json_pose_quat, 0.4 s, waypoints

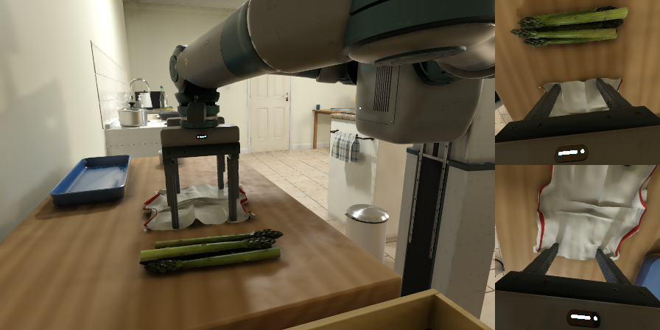R 587 47 13, 0 0 -100, 99 17 0, 94. L 568 236 13, 0 0 -100, 99 16 0, 94. Base. Camera 539 742 235, -10 -96 -24, -99 11 -2
{"right": {"position": [0.587, 0.047, 0.013], "rotation": [0.000, -0.645, -0.764, -0.001], "gripper": 0.094}, "left": {"position": [0.568, 0.236, 0.013], "rotation": [0.000, 0.647, 0.762, 0.000], "gripper": 0.094}, "base": [0.000, 0.000, 0.000]}

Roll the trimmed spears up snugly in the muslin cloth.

{"right": {"position": [0.589, 0.040, 0.011], "rotation": [0.000, -0.645, -0.764, 0.000], "gripper": 0.104}, "left": {"position": [0.566, 0.243, 0.010], "rotation": [0.000, 0.647, 0.762, -0.001], "gripper": 0.104}}
